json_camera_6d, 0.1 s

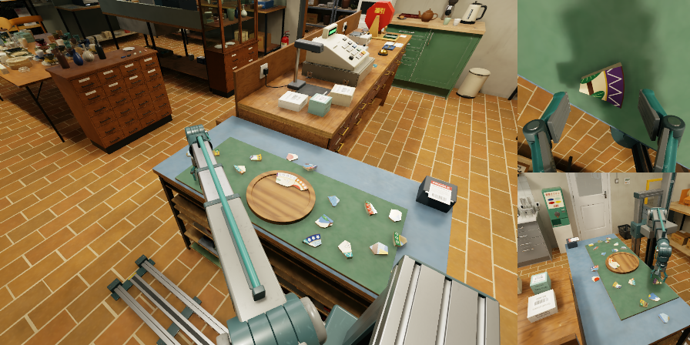R -242 20 1074, 1 74 68, 100 -6 6, 73. Base. Camera 1601, 0 -74 -68
{"arm": {"position": [-0.242, 0.020, 1.074], "rotation": [-0.082, -0.675, 0.733, 0.997, -0.061, 0.056], "gripper": 0.073}, "base": [0.000, 0.000, 0.000]}

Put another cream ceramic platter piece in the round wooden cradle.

{"arm": {"position": [-0.245, 0.025, 1.077], "rotation": [-0.074, -0.676, 0.733, 0.997, -0.053, 0.052], "gripper": 0.073}, "base": [0.000, 0.000, 0.000]}
